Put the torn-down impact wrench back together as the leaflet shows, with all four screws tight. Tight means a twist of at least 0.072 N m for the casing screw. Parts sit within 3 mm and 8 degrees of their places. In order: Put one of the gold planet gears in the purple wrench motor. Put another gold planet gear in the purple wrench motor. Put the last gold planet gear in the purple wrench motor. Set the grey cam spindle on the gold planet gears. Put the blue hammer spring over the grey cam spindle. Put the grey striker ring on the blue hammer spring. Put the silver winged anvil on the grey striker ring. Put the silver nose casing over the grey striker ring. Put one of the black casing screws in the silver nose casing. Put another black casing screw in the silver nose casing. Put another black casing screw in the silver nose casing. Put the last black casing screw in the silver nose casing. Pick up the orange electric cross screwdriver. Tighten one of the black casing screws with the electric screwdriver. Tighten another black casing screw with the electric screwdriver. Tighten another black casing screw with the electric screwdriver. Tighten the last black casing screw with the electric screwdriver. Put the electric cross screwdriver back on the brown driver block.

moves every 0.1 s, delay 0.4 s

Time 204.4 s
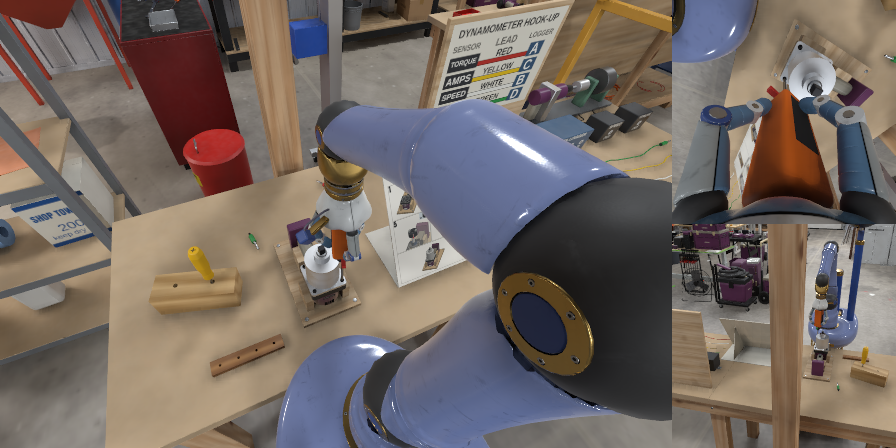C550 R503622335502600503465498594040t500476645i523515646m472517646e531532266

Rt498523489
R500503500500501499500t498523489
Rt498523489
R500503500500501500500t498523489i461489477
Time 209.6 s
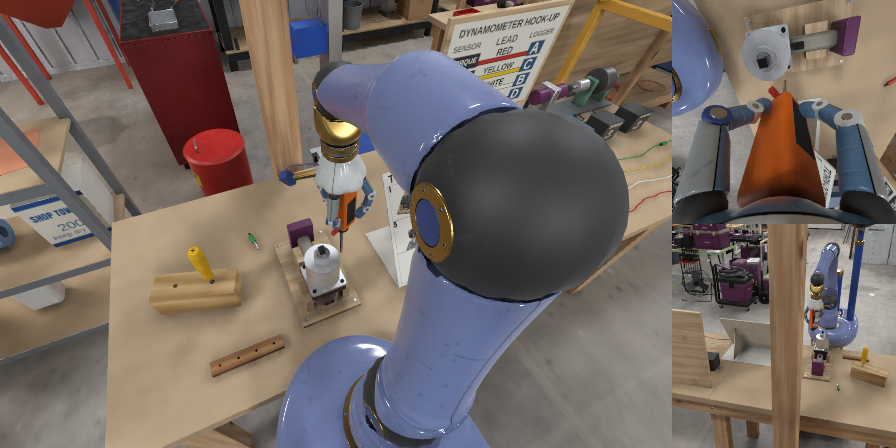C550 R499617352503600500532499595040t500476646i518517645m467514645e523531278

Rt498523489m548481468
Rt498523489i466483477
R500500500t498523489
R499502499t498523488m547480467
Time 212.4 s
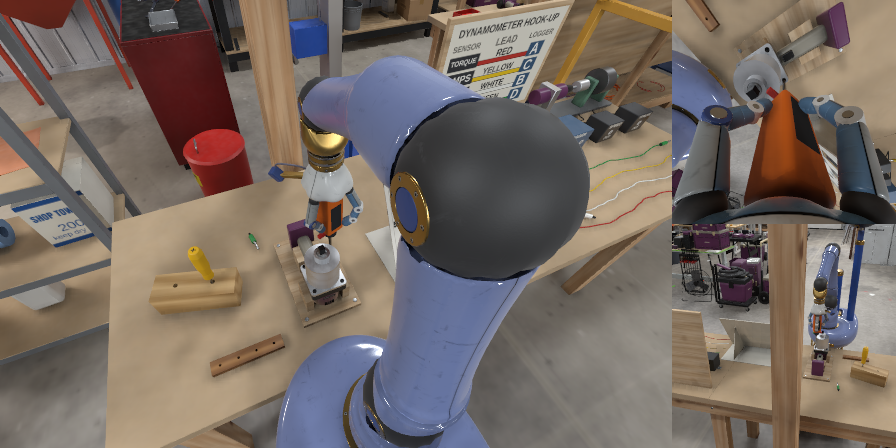C550 R494623353502600500556499583040t500477645i523515646m471518645e520532282

R500503500500501500500t498521489
Rt498521489
R500503500t498521489
R500503500500501500500t498521490
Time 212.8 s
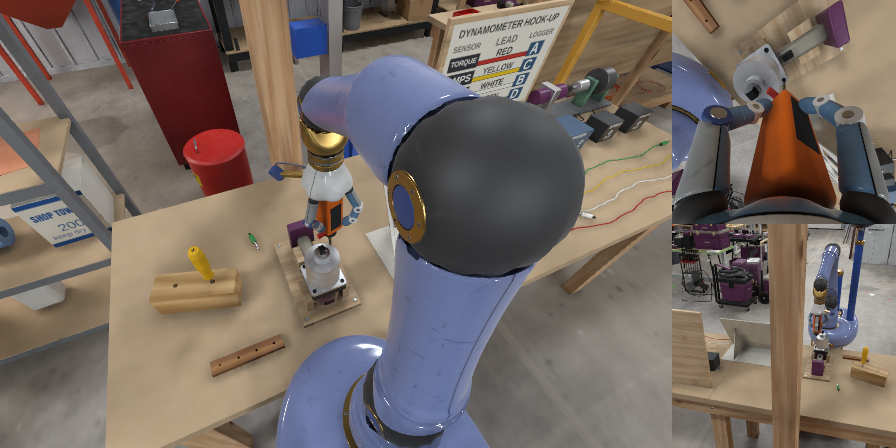C550 R494623353502600500558499582040t500477645i523515646m471518645e520532282

Rt498521490i461488475
R500504500500501500500t498521490
Rt498521490
R500503500499501500500t498521490m544477470
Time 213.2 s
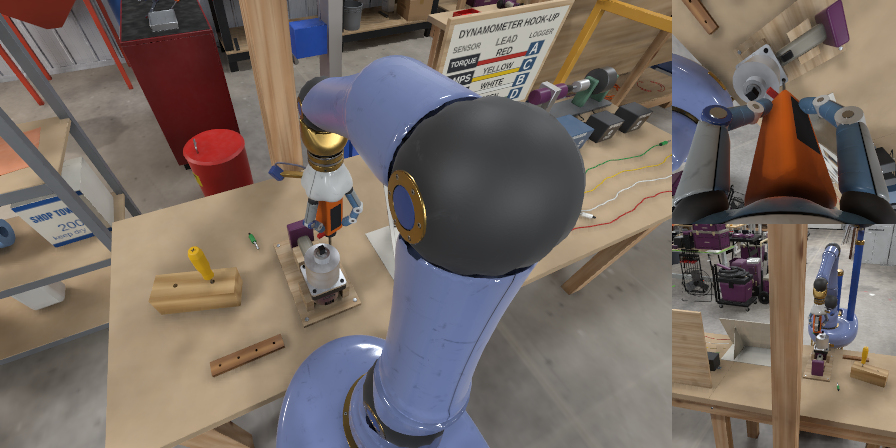C550 R494623353502600500559499581040t500477645i523515646m471518645e520532282

Rt498521490
R500503500500501500500t498521490
R500503500500502500500t498521490i461487475
Rt498521490
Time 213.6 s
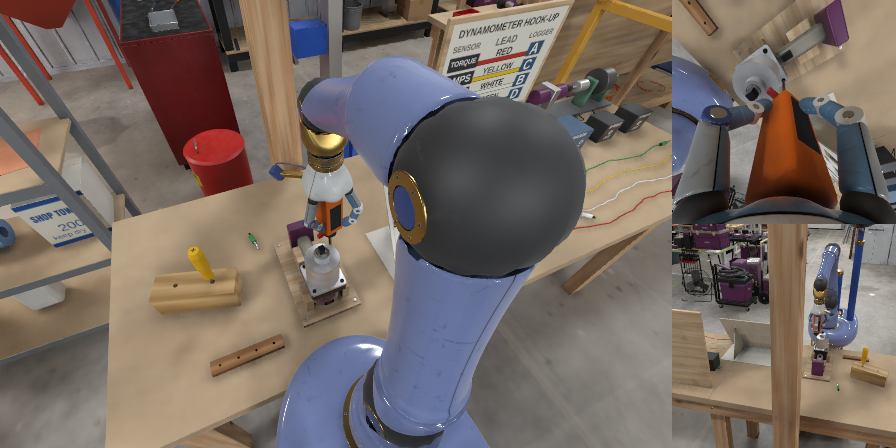C550 R493623353502600500560498580040t500477645i523515646m471518645e520532282

R500503500t498521490
R500503500500501500500t498521490
Rt498521490
R500504500t498521490m545478470
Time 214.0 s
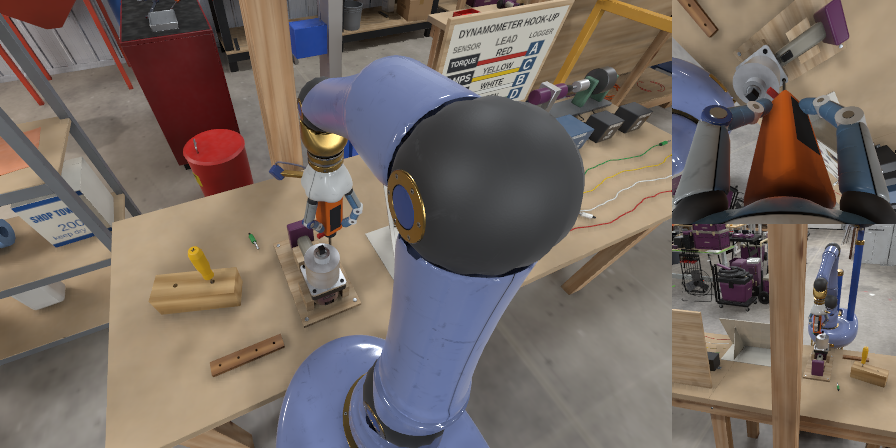C550 R493623353502600500561499579040t500477645i522515646m471518645e520532282

R500503500500501500500t498521490
Rt498521490
R500504500500501500500t498521490
Rt498521490
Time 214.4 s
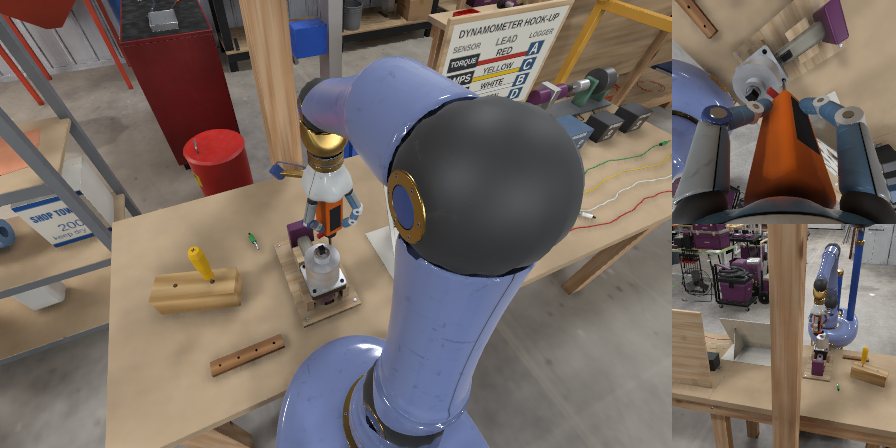C550 R493623353502600500562499578040t500477645i522515646m471518645e520532282

R500503500499501500500t498521490
Rt498521490
R500503500500501500500t498521490
R500503500500501500500t498521490
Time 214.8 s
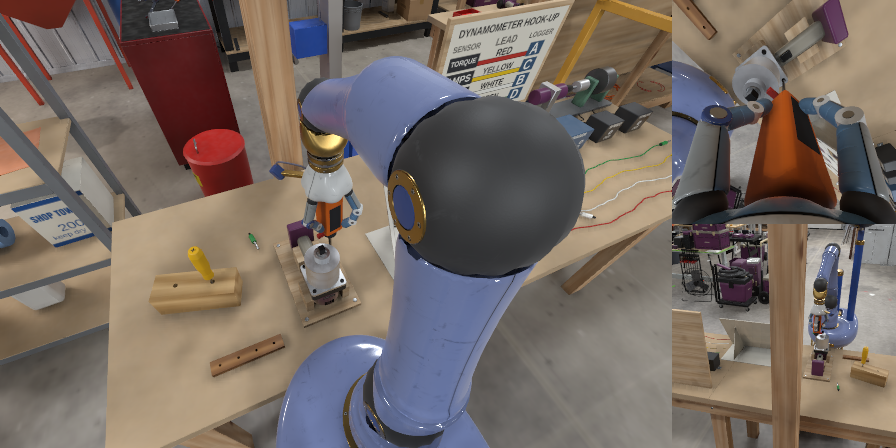C550 R493623353503600500563498577040t500477645i522515646m471518645e520532282

R500503500500501500500t498521490
R500504500500501500500t498521491
R500503500500501500500t498521491
Rt498521490
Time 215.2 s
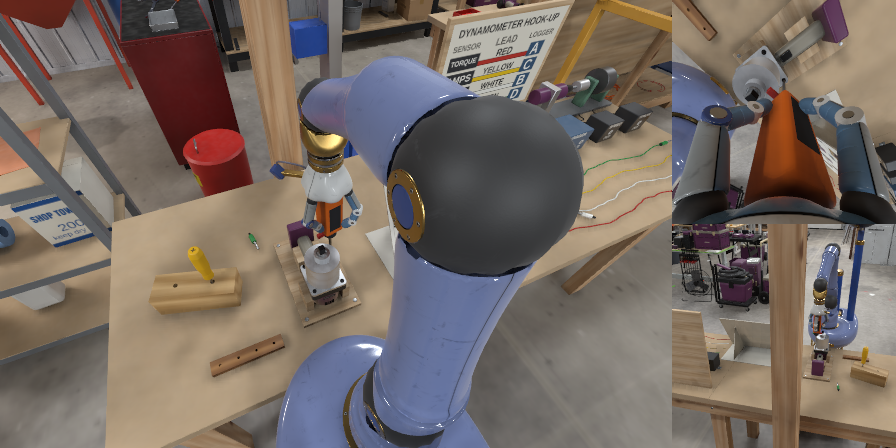C550 R493623353503600500564499577040t500477645i522515646m471518645e520532282

R500504500499501500500t498521490
R500504500499502500500t498521490
R500499500500500500500t498521490i460488474
Rt498520490i458489474m543475469
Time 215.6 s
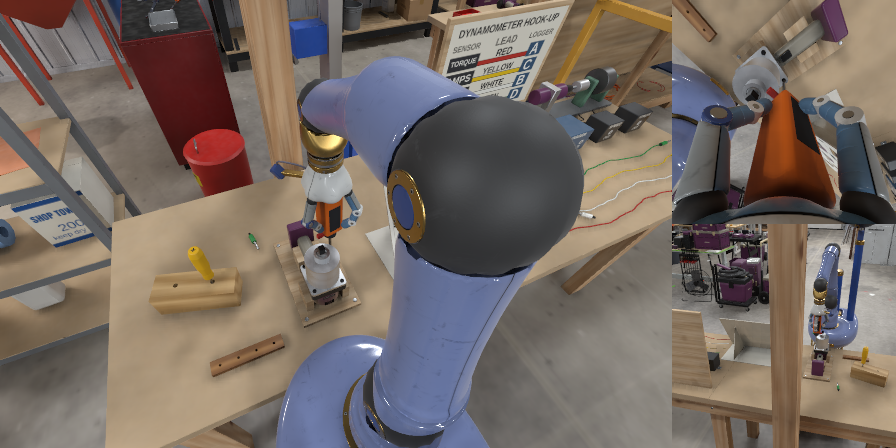C550 R493623354503600500565498576040t500476645i522515646m471518645e520532282

Rt498520490i457491474m542472467
Rt498520490i455494474m540469467
Rt498520490m538469468
R499499501500500500500t498521490i454494474m537470470
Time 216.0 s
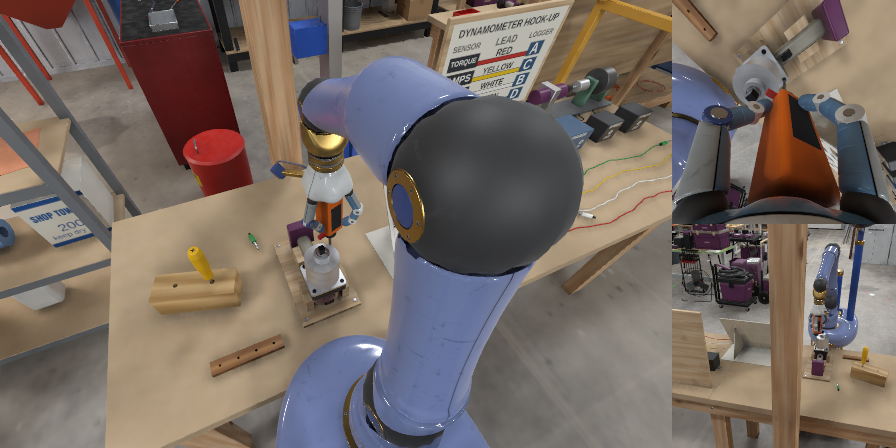C550 R494623353503600499565499576040t500477645i526511646m476523645e520532282

R499499500500491500500t498521490m537471471
R500498500500480500500t498521490m537471471
R500496500501477500500t499522489
R500493500501480500500t499523489m539472470
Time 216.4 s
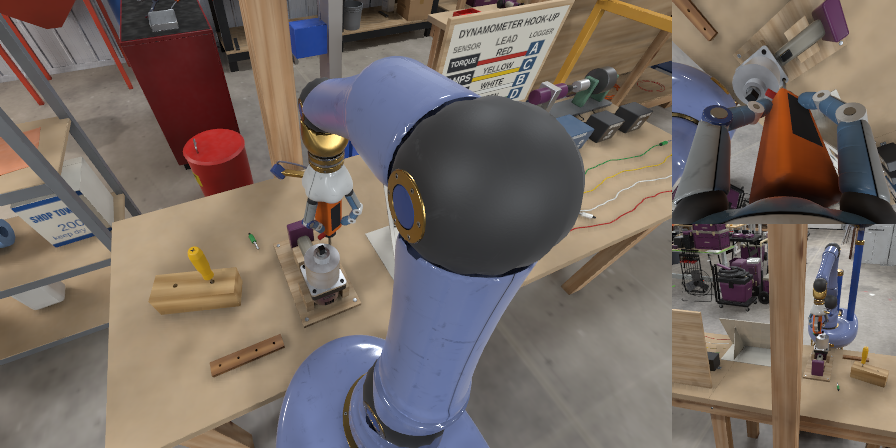C550 R494623353502600499564499576040t500477645i527511646m477522645e520532282

R500487499500488500500t498523489
R498484500t498523488i462488475m544476469
R488487506t498523488i464486476m546478469
R476492511501500499500t498522489i465485477m547479469
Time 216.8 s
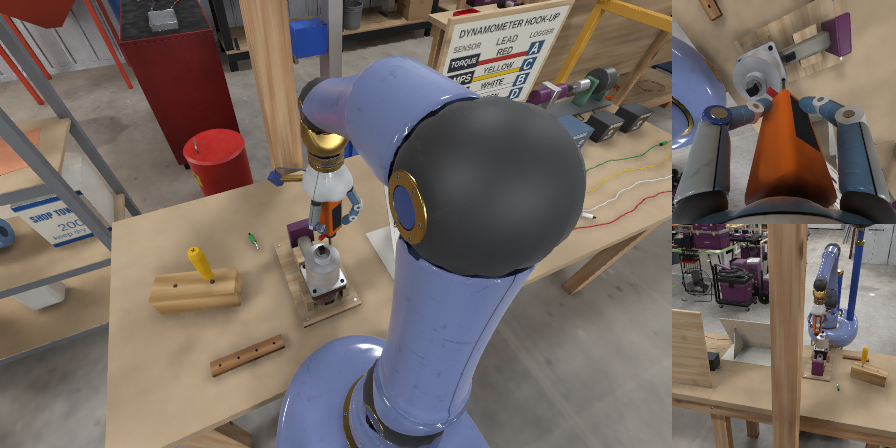C550 R494623353502600500542499591040t500476645i522515646m471517645e520532282

R468497505t498522489m547480469
R467499493500500500500t498522489
R476501479t498522489i465485477m547480469
R486503472t498522489
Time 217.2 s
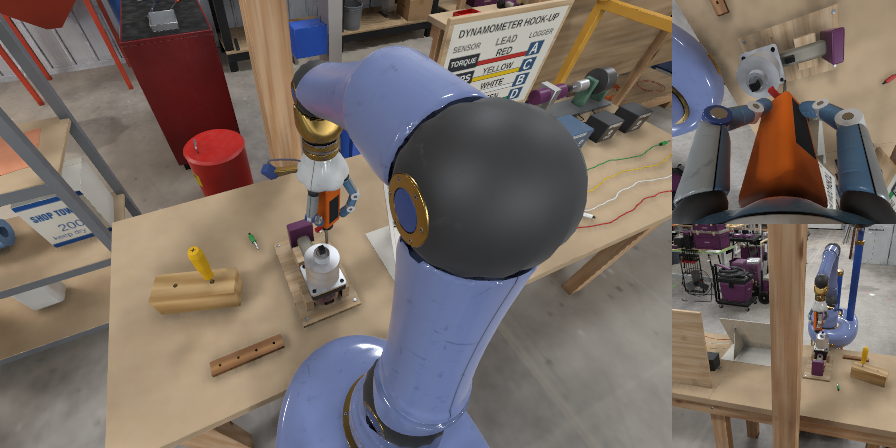C550 R491617354502600500536499593040t500476645i519517645m468515646e520532282

R495502479t498522489i465484477m547480469
R499500492t498522489
Rt498522489
Rt498522489m547480469
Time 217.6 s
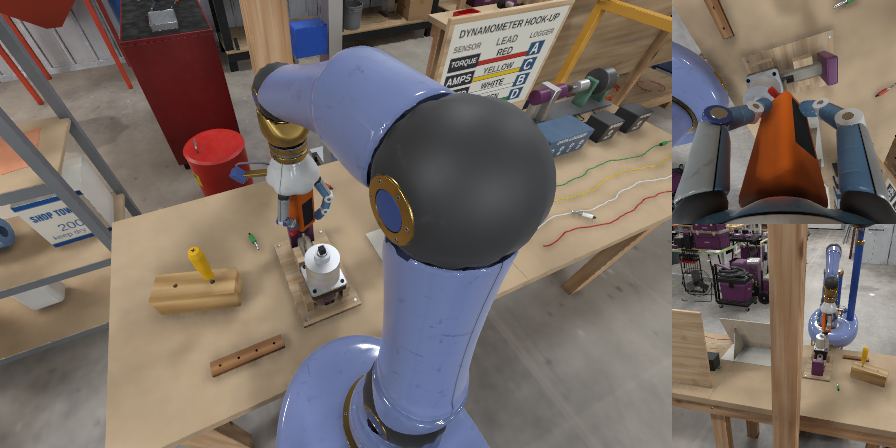C550 R479618349503600501536498593040t500476645i520517645m468515646e518532283

R501499499t498522489m547481469
R502501498t498522489
R503503497t498522489i464484476m547481469
R502503498t498522489
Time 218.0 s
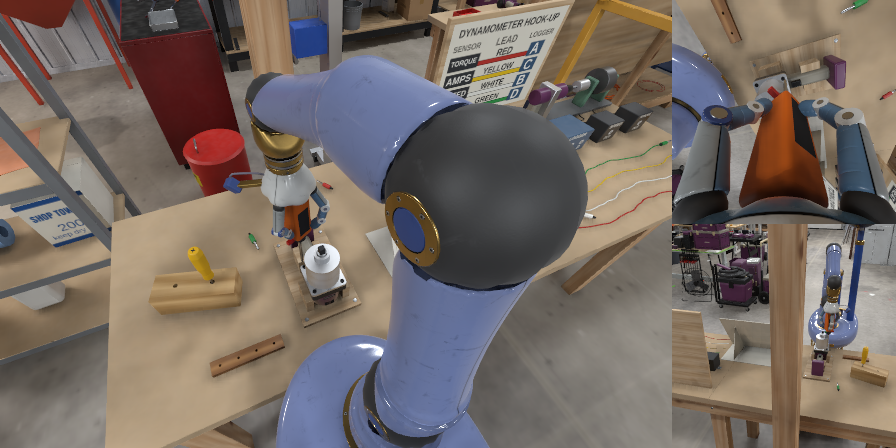C550 R478618346503600501536498593040t500476645i520516645m469516646e519532280

R501503499t498522489m547480469
R500504500t498522489
R500504500500501500500t498522489
R500504500t498522489m547481469
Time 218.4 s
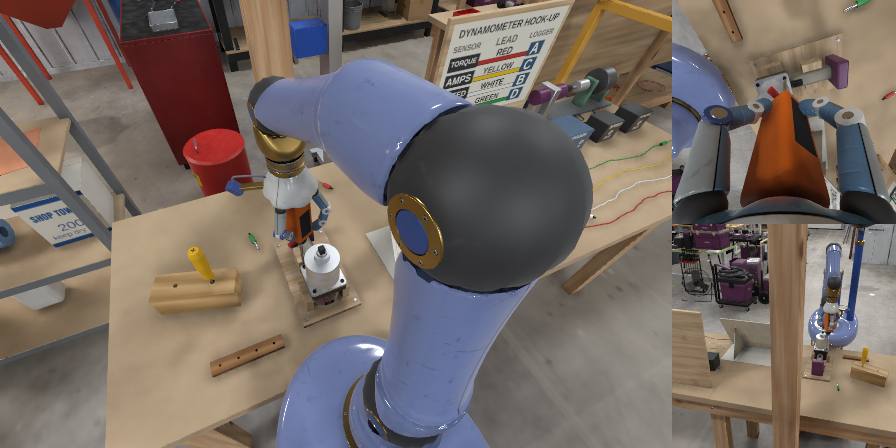C550 R479620345503600501536498593040t500476645i521516645m469517646e520531280

R500504500500501500500t498522489
R500504500t498522489
R500504500500501500500t498522489
Rt498522489i463484476
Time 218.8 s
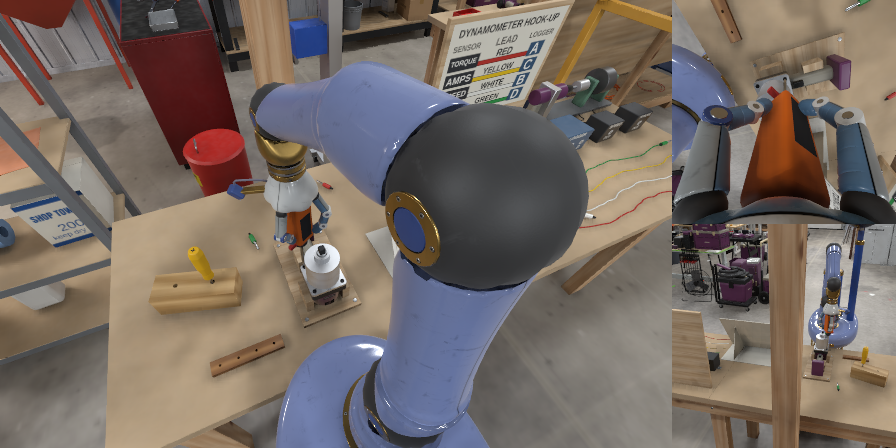C550 R479622345503600501536498593040t500476645i521516645m469517646e519532280

R499504499500501500500t498522489
R500503499t498522489
R501503499500501500500t498522489
Rt498522489
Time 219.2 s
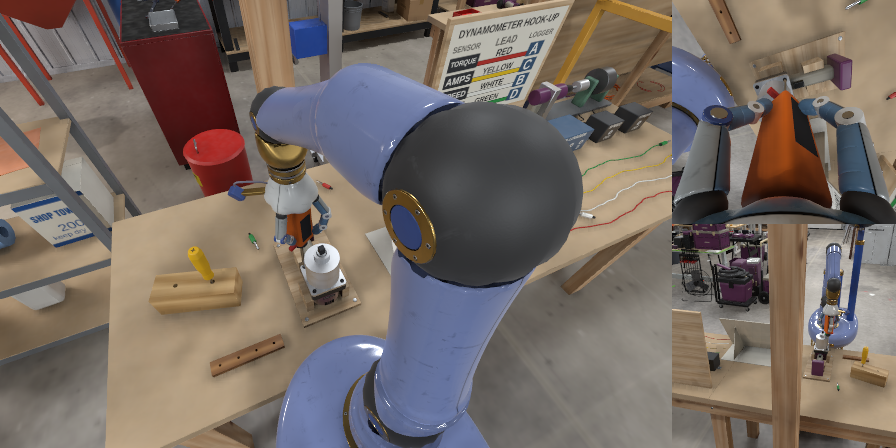C550 R479623345503600501537498593040t500477645i521515645m470518645e519532281

R501503500499501500500t498521489
R501504500499501500500t498521489
R501504501t498521489
R501503501500501500500t498521489i462485475
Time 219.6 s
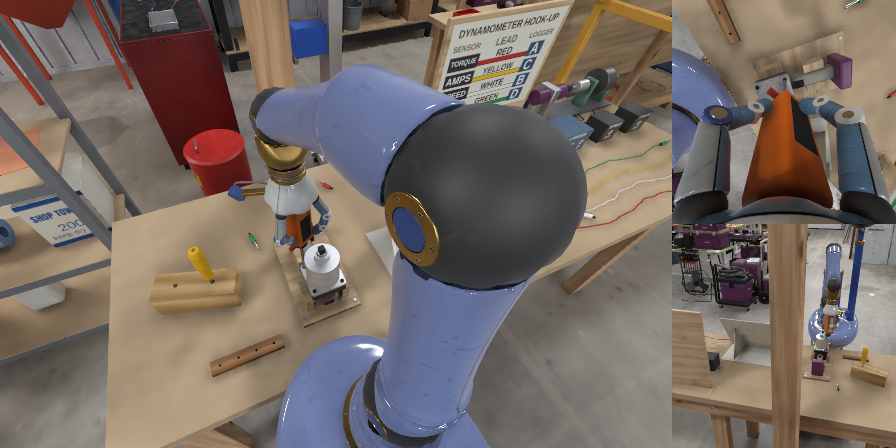C550 R479623345503600501539498592040t500477645i522515645m471518645e519532280

R500503501t498521489
R499503500499501500500t498521489
R499503500499502500500t498521490
Rt498521490
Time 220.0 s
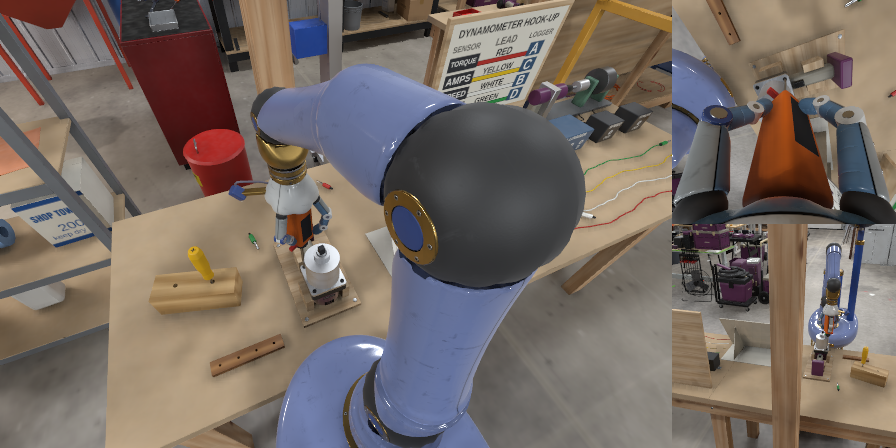C550 R479623345503600501540498592040t500477645i522515645m471519645e519532281

R500504499500501500500t498521490i461486475
Rt498521490
R500503499500501500500t498521490
Rt498521490
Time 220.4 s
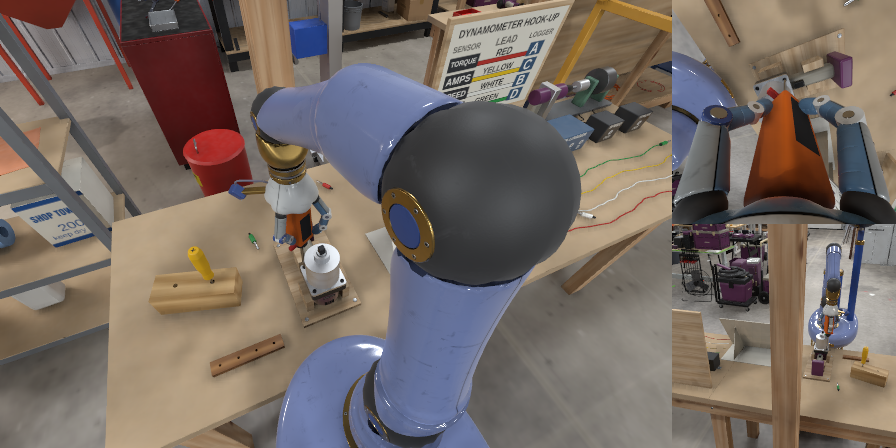C550 R479623345503600501542498591040t500477645i522515645m471519645e519532281

R500503500499501500500t498521490
R500503500499501500500t498520490
Rt498520490
R500504499500501500500t498520490
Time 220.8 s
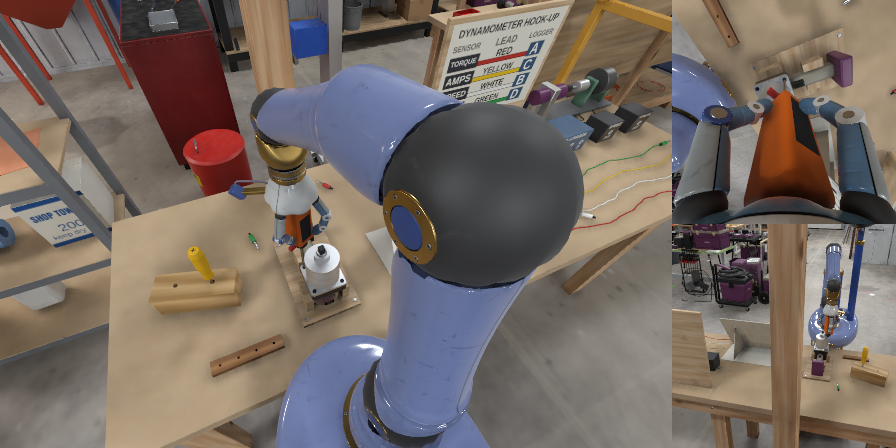C550 R479623345503600501543498590040t500477645i522515646m471519645e519532281

Rt498520490m545478469
R500503499500501500500t498520490
R500503500499501500500t498520490
R501503500499501500500t498520490i461487475
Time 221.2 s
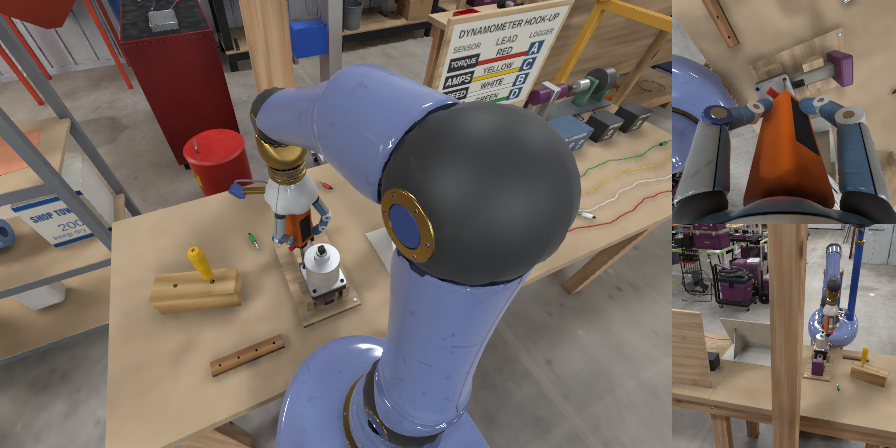C550 R479623345503600501543498590040t500477645i522515645m471519645e519532281

R501504500t498520490
R500504499500501500500t498520490
R500503499500502500500t498520490
Rt498520490
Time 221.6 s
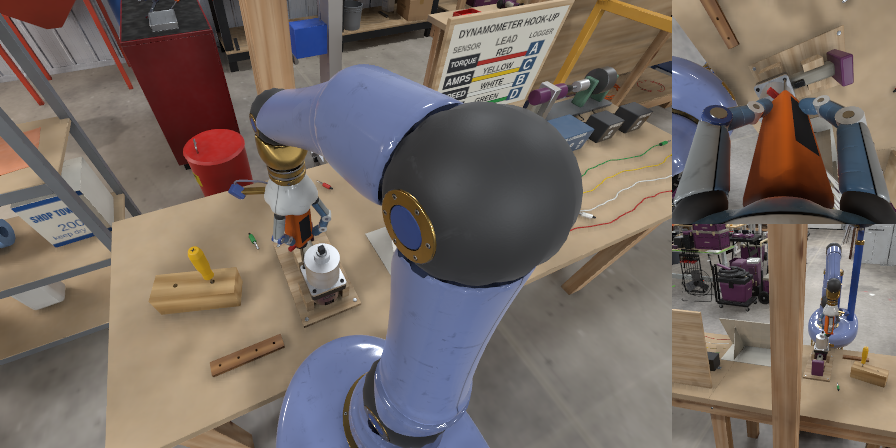C550 R479623345503600501545498589040t500477645i522515645m471519645e519532281

R500503500499501500500t498520490
R500504500499501500500t498520490
Rt498520490
R501503500500501500500t498520490
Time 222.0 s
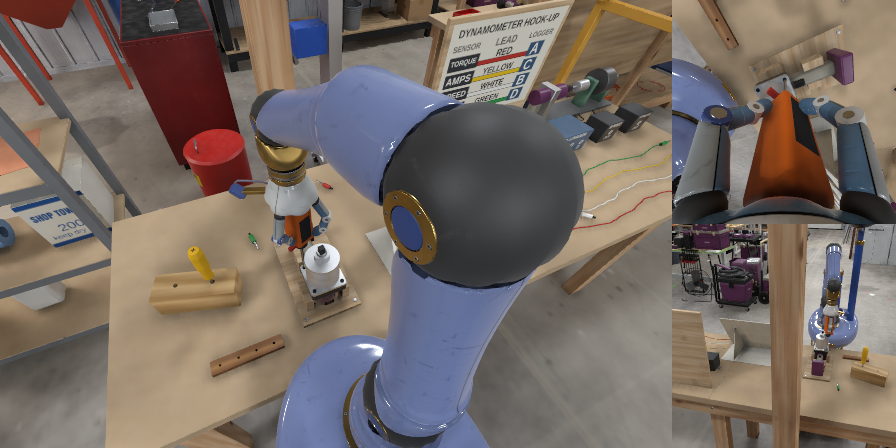C550 R479623345503600501546498589040t500477645i522515645m471519645e519532281

Rt498520490
R500504499499501500500t498520490
R500504499499501500500t498520490
R500503500t498520490
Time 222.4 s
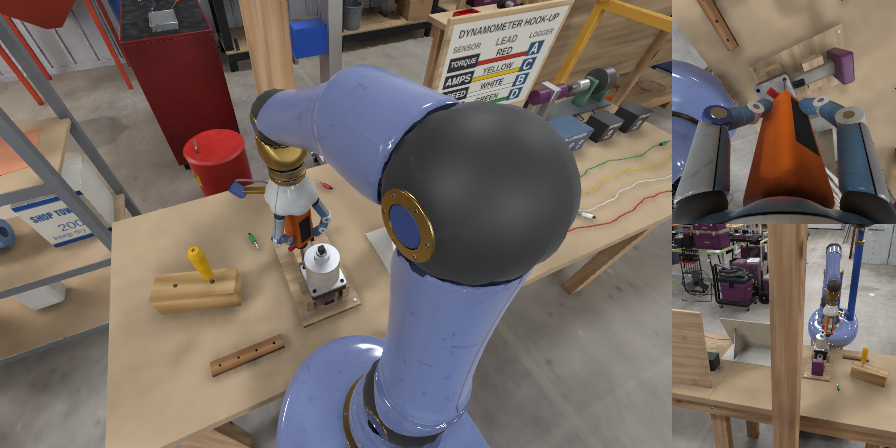C550 R479623346503600501547498588040t500477645i522515645m471519645e519532281

R500503500500501500500t498520490
Rt498520490
R500504499499501500500t498520490
R500504499499502500500t498520490
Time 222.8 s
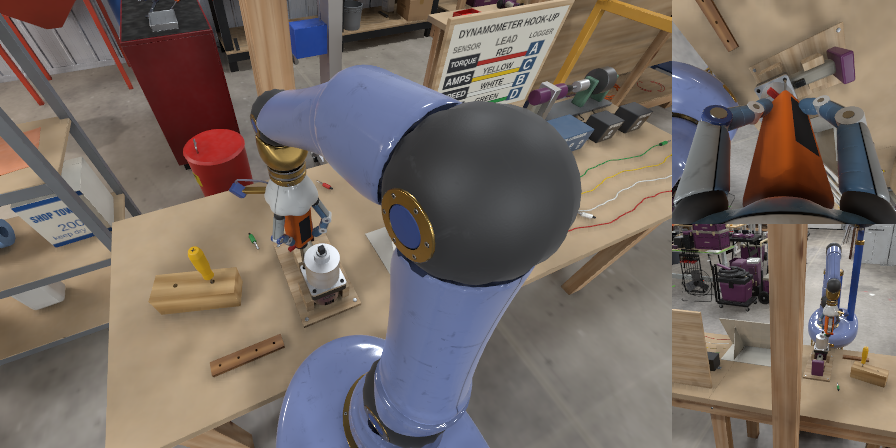C550 R479624345503600501548498587040t500477645i522515645m471519645e519532281

Rt498520490
R500499500500499500500t498520490
Rt498520490i459488475m543476470
Rt498520490m543474467
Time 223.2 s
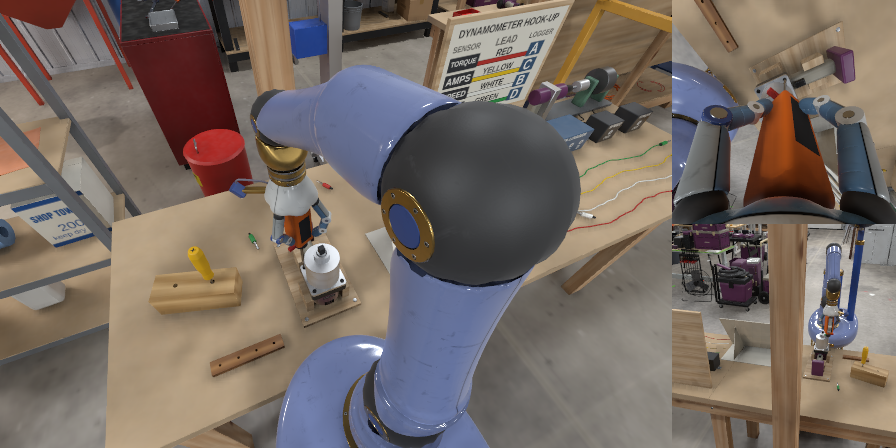C550 R479624346503600501550498587040t500477645i522515645m471519645e519532281

Rt498520490i457492475m542471467
Rt498520490
R499499500500499500500t498521490m538470469
R500498500500489500500t498521489i455493474m538471470
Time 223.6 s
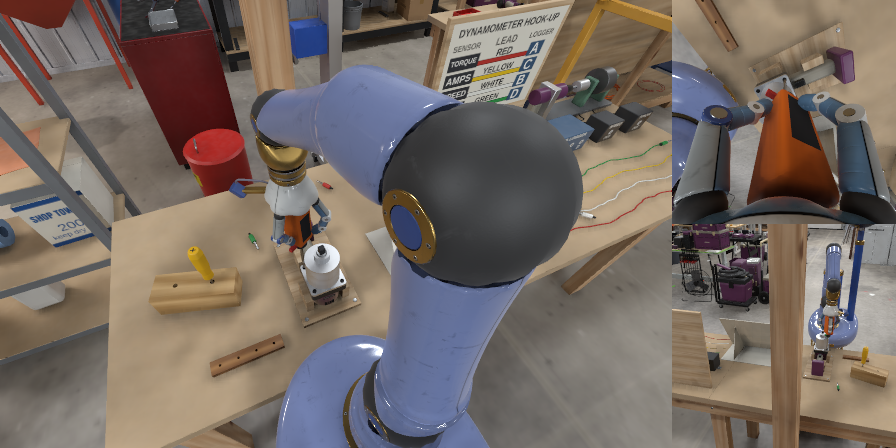C550 R479623345503600501548498588040t500477645i526511646m476523645e519532281

R500497500500479499500t498521489
R501496500500477499500t498522489
R501493500500482500500t498522489m540473470
R501488500499490500500t498522489i459490475
